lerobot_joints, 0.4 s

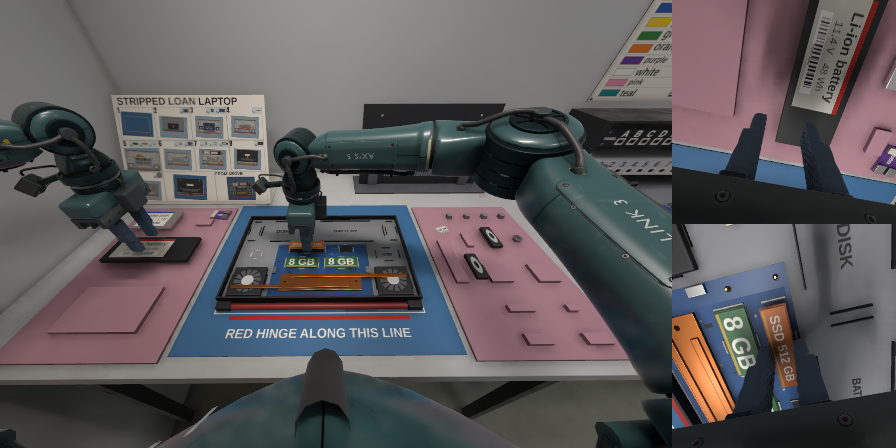R joints 100 4 -102 77 -78 81 -16, 469 46 42, -1 1 -100, 100 -4 -1, 19. L joints 119 66 -116 101 -79 88 -61, 444 364 90, 0 0 -100, 100 -4 0, 33. Torso joints 249. Base. Head -2 41. Camera 114 -4 403, 75 -3 -66, -4 -100 0
{"right_j1.pos": 99.6, "right_j2.pos": 3.9, "right_j3.pos": -101.6, "right_j4.pos": 77.3, "right_j5.pos": -77.8, "right_j6.pos": 81.4, "right_j7.pos": -16.4, "right_grip.pos": 17, "left_j1.pos": 118.9, "left_j2.pos": 66.3, "left_j3.pos": -116.3, "left_j4.pos": 100.6, "left_j5.pos": -78.7, "left_j6.pos": 88.4, "left_j7.pos": -60.5, "left_grip.pos": 30, "t1.pos": 248.7, "forward.pos": 0.0, "left.pos": 0.0, "turn_left.pos": 0.0, "pan.pos": -2.3, "tilt.pos": 41.2}

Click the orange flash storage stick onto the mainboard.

{"right_j1.pos": 99.2, "right_j2.pos": 4.1, "right_j3.pos": -101.9, "right_j4.pos": 77.3, "right_j5.pos": -78.2, "right_j6.pos": 80.8, "right_j7.pos": -16.5, "right_grip.pos": 0, "left_j1.pos": 118.9, "left_j2.pos": 66.3, "left_j3.pos": -116.3, "left_j4.pos": 100.6, "left_j5.pos": -78.7, "left_j6.pos": 88.4, "left_j7.pos": -60.6, "left_grip.pos": 30, "t1.pos": 248.8, "forward.pos": -0.1, "left.pos": 0.0, "turn_left.pos": 0.0, "pan.pos": -2.3, "tilt.pos": 41.2}
